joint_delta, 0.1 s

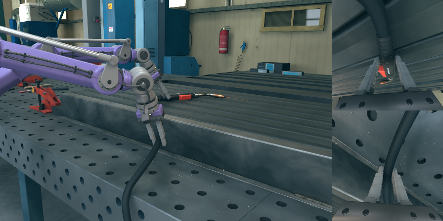R joints -16 48 102 12 68 -66, 688 77 91, 25 29 -93, -96 21 -19, 19. L joints 28 56 86 6 53 -7, 731 559 167, 51 22 -83, -38 92 0, 39. Torso joints 330. Camera 667 -859 420, 4 97 -23, 100 -4 1

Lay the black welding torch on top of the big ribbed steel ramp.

R494548488483509488481 L498502502493500508461
